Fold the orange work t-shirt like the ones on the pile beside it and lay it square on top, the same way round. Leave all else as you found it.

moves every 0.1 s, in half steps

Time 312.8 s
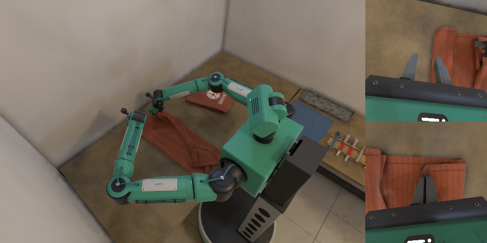C551 R443803506476596513547499588002e547725499 L421766449469587539571495570032e435719335

hold
hold
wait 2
R504496501 L504496501
hold
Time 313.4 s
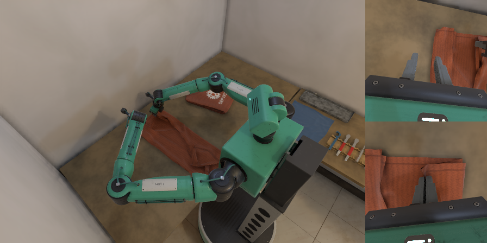C551 R444803506476596513547499588002e547724499 L422766449469587539571495570032e435719335

hold
hold
R499496502501504502500
R493496506503510503500
R490494509506514505500
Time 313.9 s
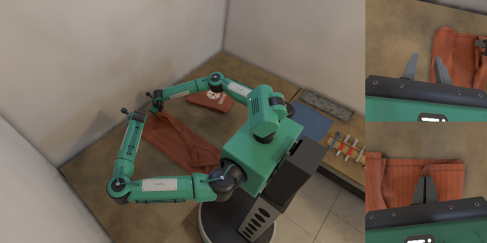C551 R443803507476596515550499586002e546724498 L422766449469587539571495570032e435719335

R491494511507516504500
R491496513509516504500
R491500513509516504500
R493506510509518502500
